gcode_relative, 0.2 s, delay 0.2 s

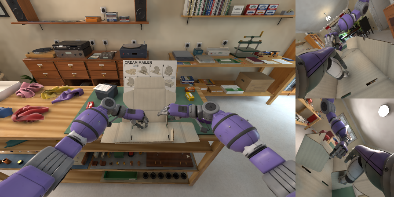R 568 -88 920, 39 50 -77, -3 84 53, 35, tips 14 12 125, 15 80 125, 6 44 74, -10 40 66. L 543 23 869, 2 -38 -92, -3 92 -38, 0, tips 15 -36 124, 16 -58 125, 6 -44 74, -10 -40 66. Base. Head 0 38. Camera 153 -1 1370, 79 0 -61, 0 -100 0

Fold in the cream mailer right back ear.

T1 G91 G1 X9.7 Y17.2 Z-11.9 A-2.5 B2.4 C0.2 S32.9
T2 G91 G1 X0.0 Y0.0 Z0.0 A0.0 B0.0 C0.0 S20.2
